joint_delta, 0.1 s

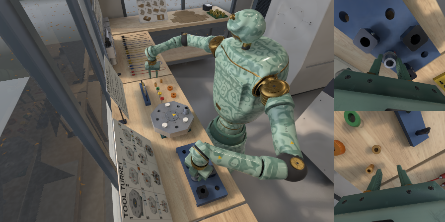R joints 66 72 -61 91 112 -103 -20, 478 -476 859, 1 0 -100, 94 -35 1, 42. L joints 73 66 -67 103 113 -109 -79, 480 375 873, 1 0 -100, -51 86 0, 38. Torso joints 270. Base. Camera 674 628 1621, -18 -66 -73, -96 29 -3

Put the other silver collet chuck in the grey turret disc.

L501499500499501498501462 B500500500
